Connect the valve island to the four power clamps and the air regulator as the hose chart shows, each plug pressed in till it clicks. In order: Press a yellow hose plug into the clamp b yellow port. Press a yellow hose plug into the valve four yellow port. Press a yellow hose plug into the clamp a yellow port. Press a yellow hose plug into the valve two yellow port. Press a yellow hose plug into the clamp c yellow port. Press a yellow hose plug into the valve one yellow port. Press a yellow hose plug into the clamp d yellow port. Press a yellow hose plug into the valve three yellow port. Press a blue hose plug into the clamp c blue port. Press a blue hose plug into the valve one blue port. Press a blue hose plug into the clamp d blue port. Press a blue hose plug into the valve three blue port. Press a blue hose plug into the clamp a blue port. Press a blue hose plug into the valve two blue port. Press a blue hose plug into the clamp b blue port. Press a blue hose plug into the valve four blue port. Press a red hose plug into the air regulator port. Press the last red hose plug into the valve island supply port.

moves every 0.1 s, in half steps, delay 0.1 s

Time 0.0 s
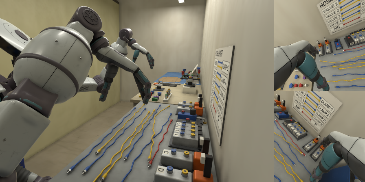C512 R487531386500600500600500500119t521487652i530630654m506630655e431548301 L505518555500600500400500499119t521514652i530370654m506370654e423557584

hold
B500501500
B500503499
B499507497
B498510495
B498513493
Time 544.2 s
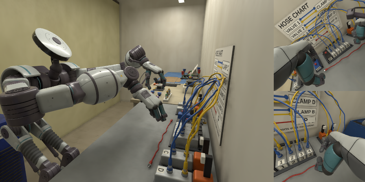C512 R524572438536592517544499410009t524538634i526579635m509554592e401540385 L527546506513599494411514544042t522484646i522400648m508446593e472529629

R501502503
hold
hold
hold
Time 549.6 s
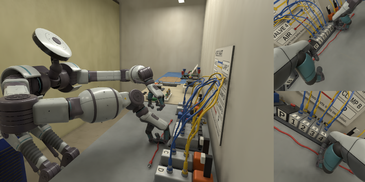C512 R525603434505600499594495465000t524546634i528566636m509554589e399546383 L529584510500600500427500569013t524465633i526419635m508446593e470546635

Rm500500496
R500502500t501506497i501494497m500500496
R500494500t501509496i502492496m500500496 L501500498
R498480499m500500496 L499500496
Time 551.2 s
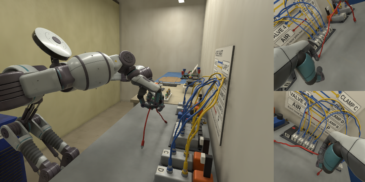C512 R513555439505600498594495468000t524547634i528566636m509556579e393523382 L527584506500600500427500569013t524465633i526419635m508446593e472546632

R484440505e495474503 L497500495
R487448506e497478503 L499498496
R491466503e499482504 L499502496
R495476503500498500500
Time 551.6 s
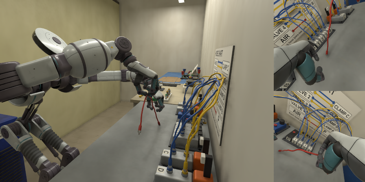C512 R509542440505600498595495468000t524547634i528566636m509556579e392518382 L527584505500600500427500569013t524465633i526419635m508446593e472546631

R497488501 L501500498
hold
R500500500
hold
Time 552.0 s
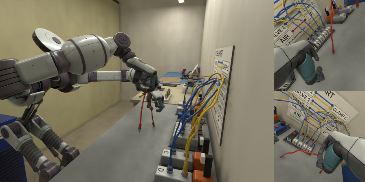C512 R509540440505600498595495469000t524547634i528566636m509556579e392517382 L527584504500600500427500569013t524465633i526419635m508446593e472546631

hold
hold
hold
hold
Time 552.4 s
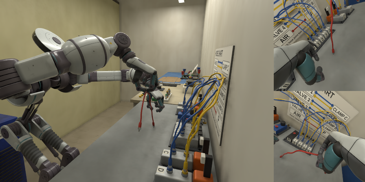C512 R509540440505600498595495469000t524547634i528566636m509556579e392517382 L527584504500600500427500569013t524465633i526419635m508446593e472546631

hold
hold
hold
hold
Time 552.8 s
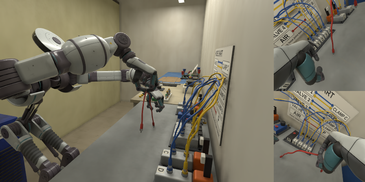C512 R509540440505600498595495469000t524547634i528566636m509556579e392517382 L527584504500600500427500569013t524465633i526419635m508446593e472546631

hold
hold
hold
hold
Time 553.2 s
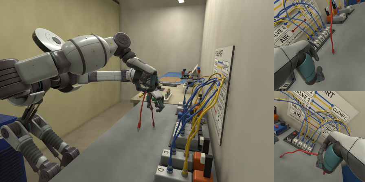C512 R509540440505600498595495469000t524547634i528566636m509556579e392517382 L527584504500600500427500569013t524465633i526419635m508446593e472546631

hold
hold
hold
hold
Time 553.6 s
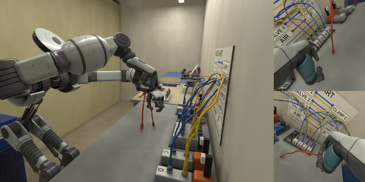C512 R509540440505600498595495469000t524547634i528566636m509556579e392517382 L527584504500600500427500569013t524465633i526419635m508446593e472546631

hold
hold
hold
hold
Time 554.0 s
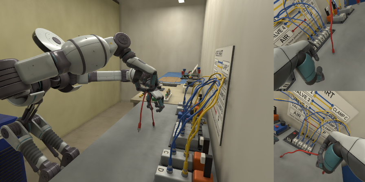C512 R509540440505600498595495469000t524547634i528566636m509556579e392517382 L527584504500600500427500569013t524465633i526419635m508446593e472546631

hold
hold
hold
hold
